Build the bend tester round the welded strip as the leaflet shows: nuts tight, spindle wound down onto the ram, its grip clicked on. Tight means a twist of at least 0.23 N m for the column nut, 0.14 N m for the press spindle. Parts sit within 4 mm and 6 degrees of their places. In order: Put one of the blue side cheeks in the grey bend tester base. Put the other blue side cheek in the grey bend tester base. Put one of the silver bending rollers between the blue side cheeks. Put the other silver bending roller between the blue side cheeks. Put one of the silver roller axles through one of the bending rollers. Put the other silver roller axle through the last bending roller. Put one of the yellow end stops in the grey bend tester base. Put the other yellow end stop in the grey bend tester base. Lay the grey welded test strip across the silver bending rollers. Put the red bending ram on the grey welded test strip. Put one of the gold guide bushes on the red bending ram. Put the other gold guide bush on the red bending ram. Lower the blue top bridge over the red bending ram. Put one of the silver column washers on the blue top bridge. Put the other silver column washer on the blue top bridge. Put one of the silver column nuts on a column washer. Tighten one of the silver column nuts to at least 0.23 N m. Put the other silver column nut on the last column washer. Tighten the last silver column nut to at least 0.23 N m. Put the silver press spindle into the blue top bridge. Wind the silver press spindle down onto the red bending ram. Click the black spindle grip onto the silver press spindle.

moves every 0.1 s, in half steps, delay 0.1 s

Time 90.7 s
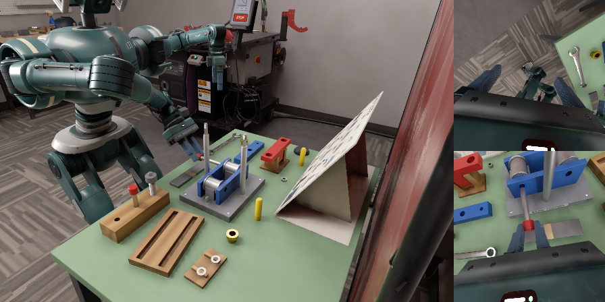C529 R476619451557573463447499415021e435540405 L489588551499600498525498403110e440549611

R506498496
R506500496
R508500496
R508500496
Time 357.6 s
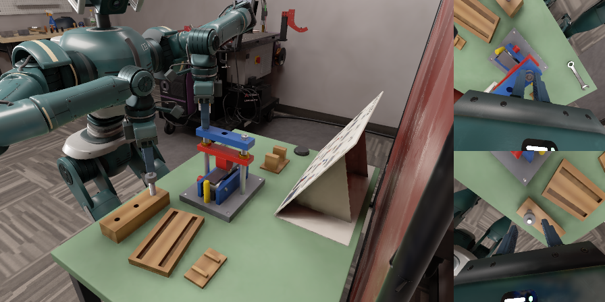C529 R446597406501600501539500408050e396549352 L484580434501600501514499599016e509517501

L500500498500602500500
L500500498500604500500
L500500500500602500500
L500500498500602500500e504512498
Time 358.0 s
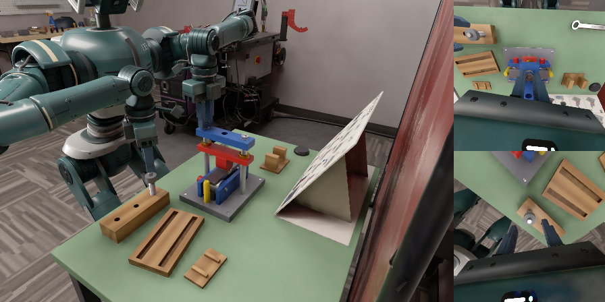C529 R446597406501600501539500408050e396549352 L486580433502600500580499560016e511522500

L500500498500602500500
L500500498500602500500
L500500498500602500500
L500500498498604500500
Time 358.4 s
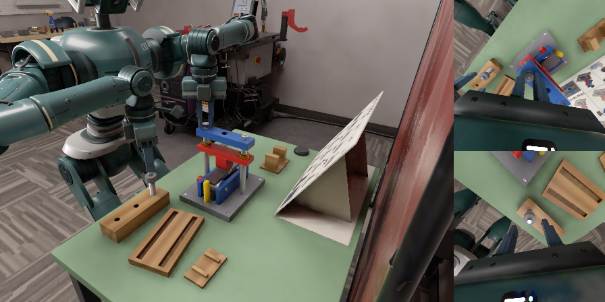C529 R446597406501600501539500408050e396549352 L487580431501600499600499495016e512525500

L500500498498602500500
L500500498500602500500
L500500498500602500500
L500500498500604500500e502510500
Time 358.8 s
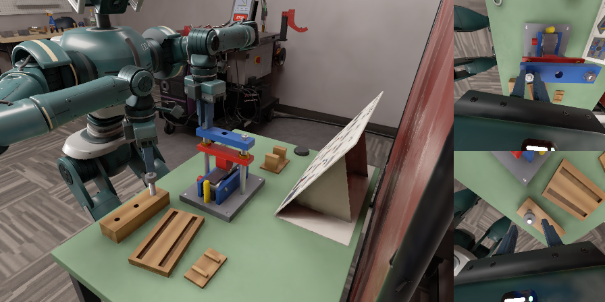C529 R446597406501600501539500408050e396549352 L486580428500600498560499420016e513530499

L500500500500604500500
L498500500500604500500
L498500500500602500500
L498500498500602500500
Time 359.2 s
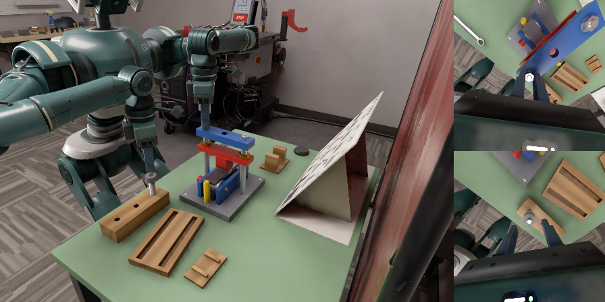C529 R446597406501600501539500408050e396549352 L483580427499600499484499401016e514533499

L498500500500602502500
L498500500500602502500
L498500500500604500500e500506498
L498500500500594500500
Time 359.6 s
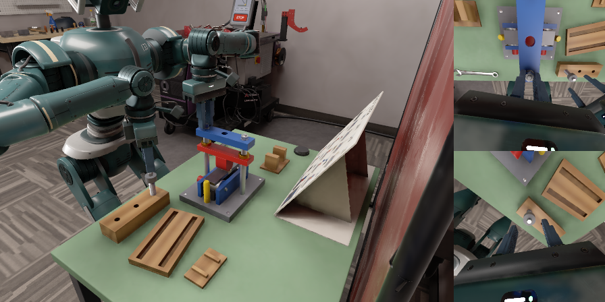C529 R446597406501600501539500408050e396549352 L481580428498600500419499442016e514535499

L500500500500576500500
L500500500500554500500
L500500500500532500500
L500500500500516500500
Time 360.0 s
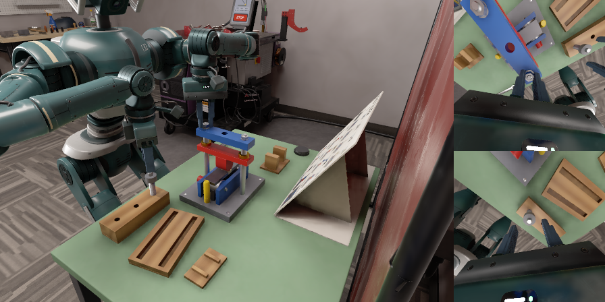C529 R446597406502600501539500408050e396549352 L480580430498600501402499481016e514537499

hold
hold
L500500500500500500515
L500500500500500500511
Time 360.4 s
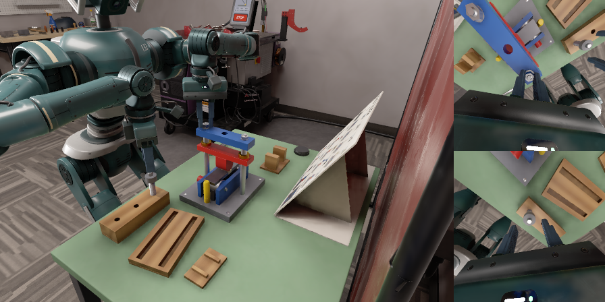C529 R446597406501600501539500408050e396549352 L480580430498600501401499484016e514537498

hold
hold
L500500500500496500500
L500500500500478500500
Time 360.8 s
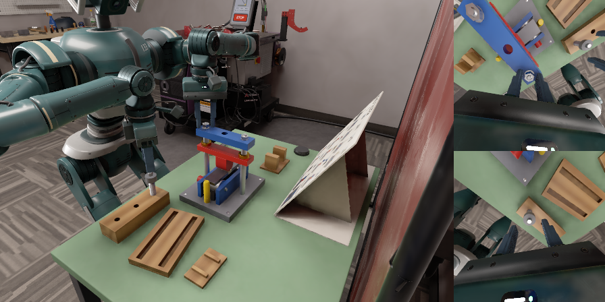C529 R446597406501600501539500408050e396549352 L480580430498600501402499483027e514537498

L500500500500454500500
L500500500500428500500
L500500500500406500500
L500500500500398500500
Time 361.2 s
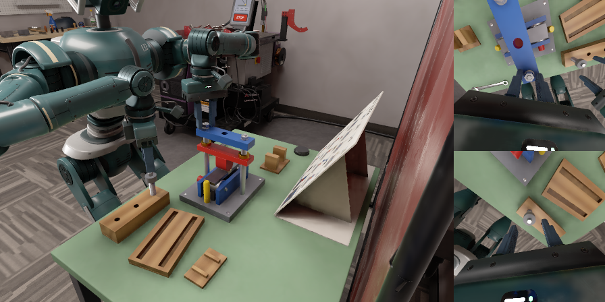C529 R446597406501600501539500408050e396549352 L481581428498600500417499444027e514536499

L500500500500398500500e498482504
L500500500500398500500
L500500500500398500500
L500500500500398500500
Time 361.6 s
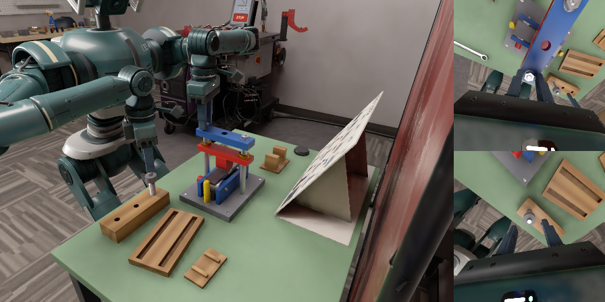C529 R446597406501600501539500408050e396549352 L483581427499600499491499400027e513532499

L500500500500396500500
L500500500500396500500
L500500500498398500500
L500500500498398500500
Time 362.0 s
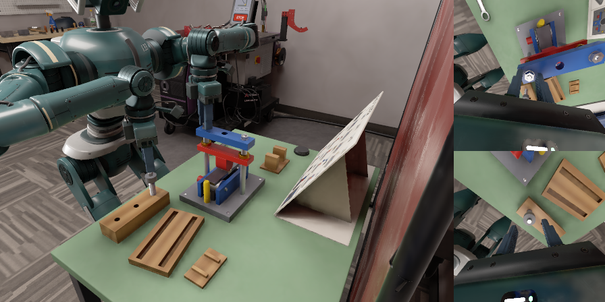C529 R446597406501600501539500408050e396549352 L486581428500600498565498424027e513530500

L500500500500398500500e496480502
L500500500500398500500
L500500500500398500500
L500500500500398500500
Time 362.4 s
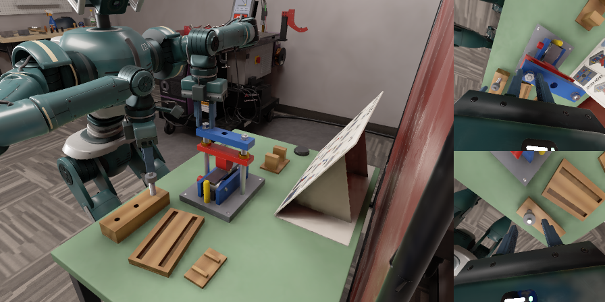C529 R446597406501600501539500408050e396549352 L487581431502600499600498492027e512526500

L500500500500398500500
L500500500500396500500e494478502
L500498500500396500500
L500498500500398500500
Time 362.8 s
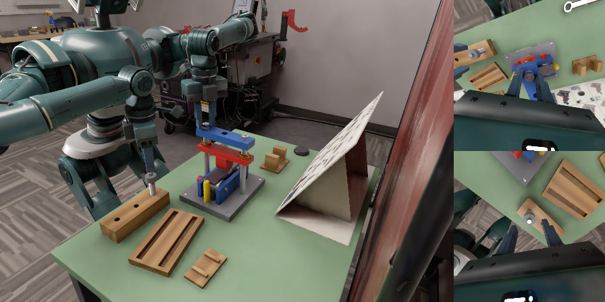C529 R446597406501600501539500408050e396549352 L486580433502600500575498566027e511521500

L500500500500400500500
L500500500500398500500
L500500500500396500500
L500500500500396500500e488472503
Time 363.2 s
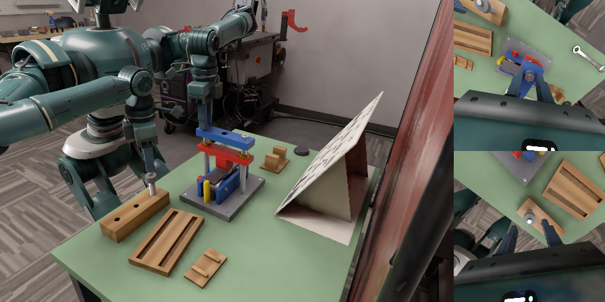C529 R446597406501600501539500408050e396549352 L484581434501600501516498599027e510519501

L500500500500402500500
L500500500500414500500
L500500500500434500500
L500498500500458500500
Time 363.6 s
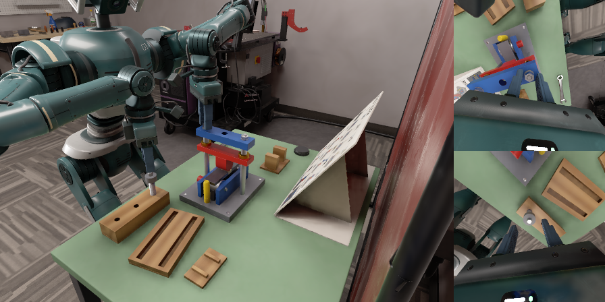C529 R446597406501600501539500408050e396549352 L481581433500600502445499584027e507513501

L500500500500476500500
L500500500
hold
L500500500500500500500
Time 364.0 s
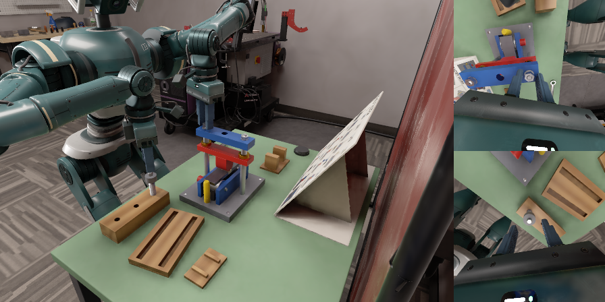C529 R446597406501600501539500408050e396549352 L481580433500600502436499577027e507512501

L500500500
L500500500500500500473
hold
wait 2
L500500500500504500500
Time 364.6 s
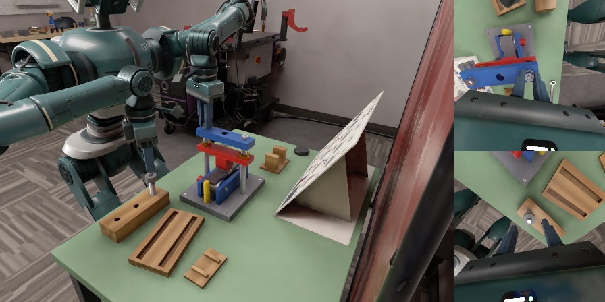C529 R446597406501600501539500408050e396549352 L481580433500600502436499577016e507512501

L500500500500522500500
L500500500500546500500
L500500500500572500500
L500500500500592500500
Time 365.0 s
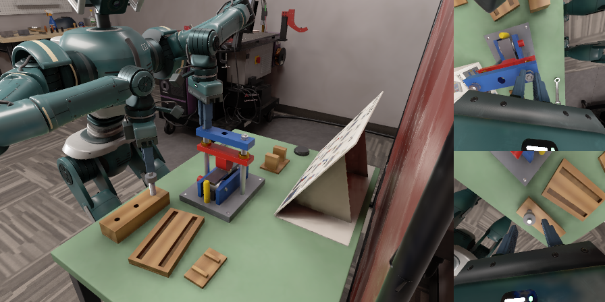C529 R446597406501600501539500408050e396549352 L482581434501600502458499591016e508514501

L500500500500600500500
L500500500500602500500
L500500500500602500500
L500500500500602500500
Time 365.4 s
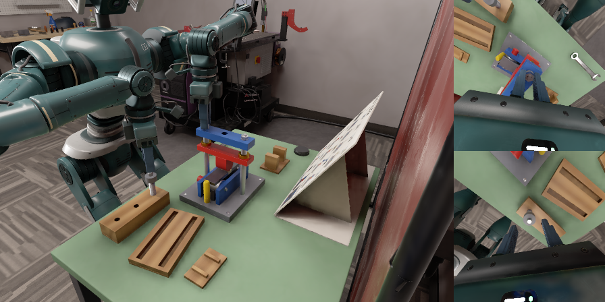C529 R446597406501600501539500408050e396549352 L484581434502600501533498595016e510520501

L500500500500602500500
L500500500500602500500e504514500
L500500500500604500500
L500500500500604500500
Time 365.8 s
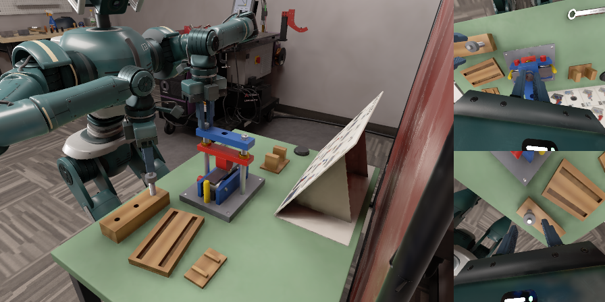C529 R446597406501600501539500408050e396549352 L487581433502600500590498544016e512524500

L500500498500602500500
L500500498500602500500
L500500498500604500500
L500502498500602500500e504510498
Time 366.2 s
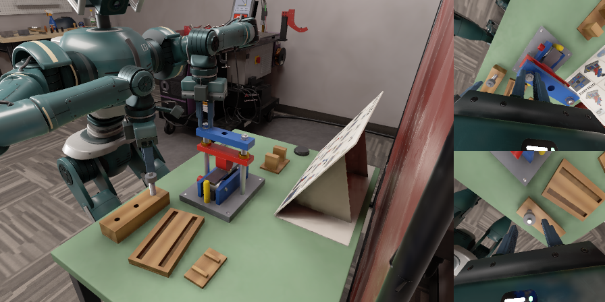C529 R446597406502600501539500408050e396549352 L487581430501600498594498466016e513528500

L500502498500602500500
L500502498500604500500
L500502498500604500500
L498502498500602500500
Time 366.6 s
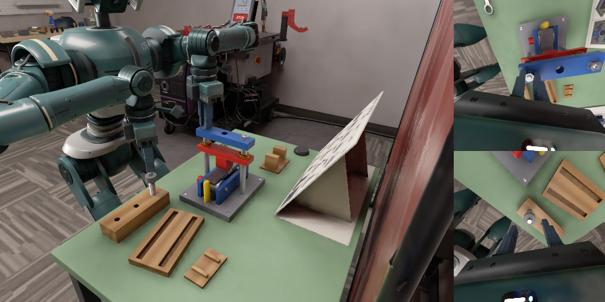C529 R446597406501600501539500408050e396548352 L485581428500600498542498409016e513531499

L498502498500602500500
L498502500500602500500
L498502500500602500500
L498502500500604500500
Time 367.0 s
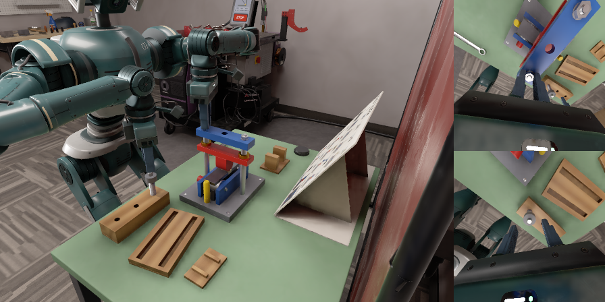C529 R446597406501600501539500408050e396548352 L483581427499600499476498403016e514533499

L498502500500604500500
L498502500500600500500
L498502500500584500500
L498502500502568500500
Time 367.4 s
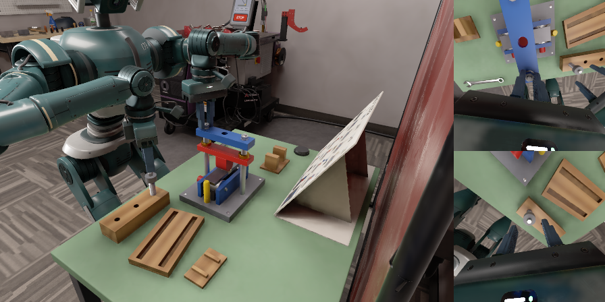C529 R446597406501600501539500408050e396548352 L481581429498600500410498456016e514537499

L500502500502544500500
L500502500500522500500
L500502500500510500500
hold
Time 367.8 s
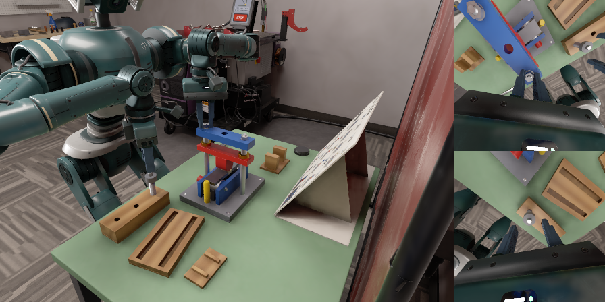C529 R446597406502600501539500408050e396548352 L480581430498600501401499483016e514537498

hold
L500502500500498500515
L500502500500498500511
hold
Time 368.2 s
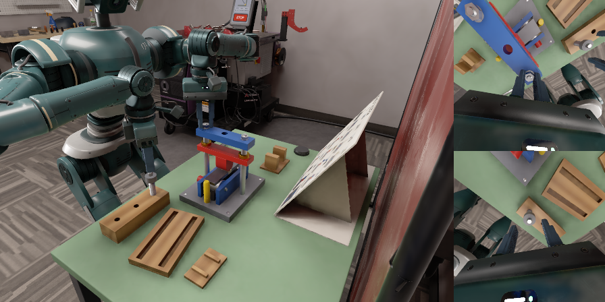C529 R446597406501600501539500408050e396548352 L480581430498600501401499483026e514538498

hold
L500500500500496500500
L500500500500478500500e498490502
L500500500500456500500
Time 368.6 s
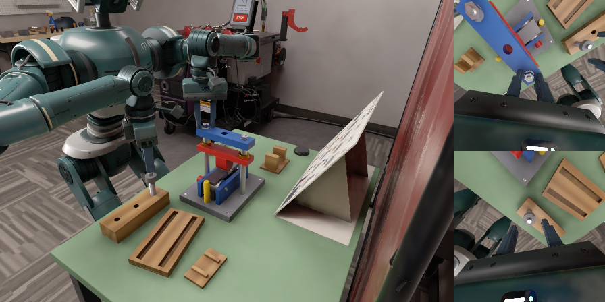C529 R446597406501600501539500408050e396549352 L480581430498600501402499480027e514537498

L500498500500428500500
L500498500500408500500
L500500500500398500500
L500500500500398500500
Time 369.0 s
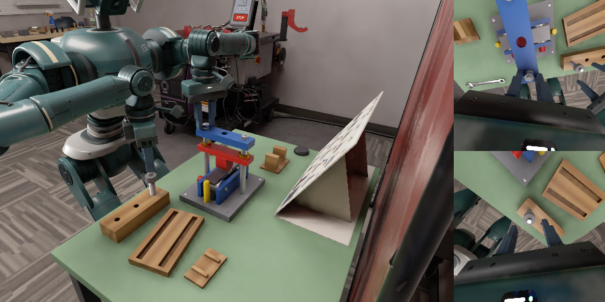C529 R446597406502600501539500408050e396549352 L481581428498600500430499429027e514535499

L500500500500398500500
L500500500500396500500
L500500500500396500500
L500500500498398500500e498480504
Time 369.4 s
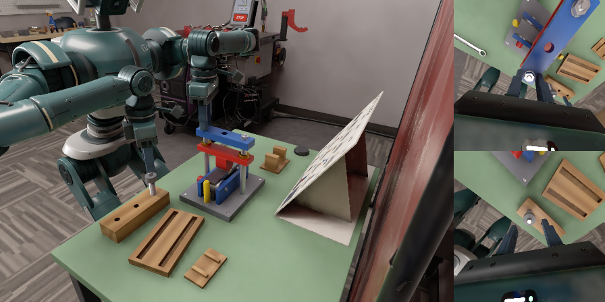C529 R446597406501600501539500408050e396549352 L484581427499600499501499400027e513533499

L500500500498396500500
L500500500500398500500
L500500500500398500500
L500500500500398500500
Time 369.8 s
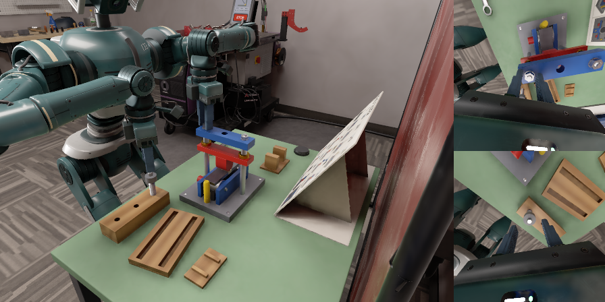C529 R446597406501600501539500408050e396549352 L486581428500600498565498424027e513529500

L500498500500398500500
L500498500500396500500
L500500500500396500500e494478502
L500500500500396500500
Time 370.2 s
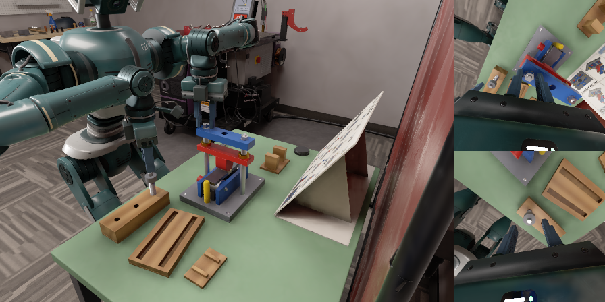C529 R446597406501600501539500408050e396549352 L487581431501600499600499502027e512525500

L500500500500398500500
L500500500500398500500
L500500500500398500500
L500500500500398500500
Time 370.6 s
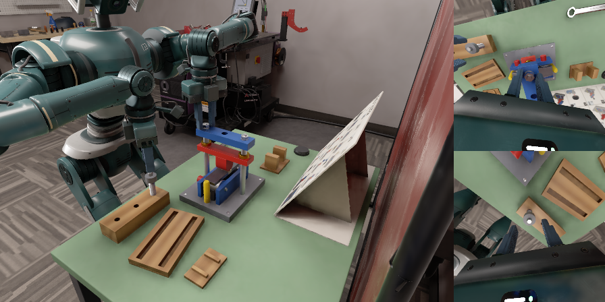C529 R446597406501600501539500408050e396549352 L486581433502600500575498566027e511522500

L500500500500398500500
L500500500500398500500e490474502
L500500500500398500500
L500498500500400500500
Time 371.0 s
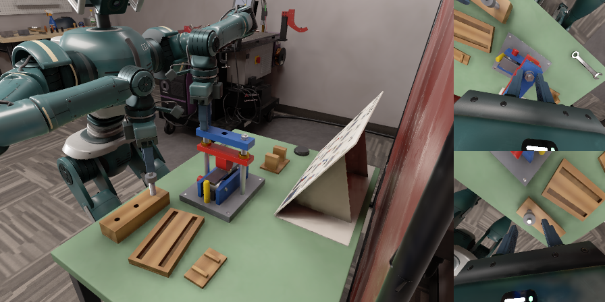C529 R446597406501600501539500408050e396549352 L483581434501600502496499600027e509516501

L500500500500416500500
L500500500500434500500
L500500500500458500500
L500500500500478500500
